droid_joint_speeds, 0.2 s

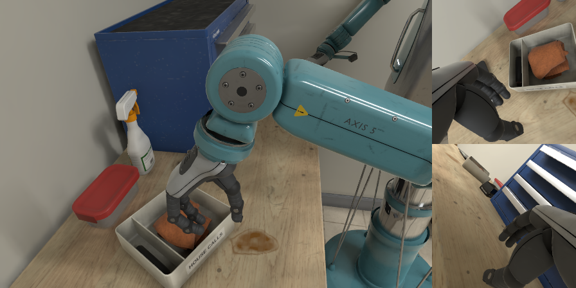R joints 65 49 -108 101 3 4 56, 405 -94 62, 15 36 -92, 36 85 39, 51, tips 15 14 124, 21 79 125, 4 79 125. L joints -22 55 50 97 56 -91 8, 273 630 194, -23 -13 -96, -84 -48 26, 41, tips 15 -19 125, 21 -75 126, 4 -75 125. Torso joints 466. Base. Camera 95 837 512, 51 -64 -57, -82 -57 -9

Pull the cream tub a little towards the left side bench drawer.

done
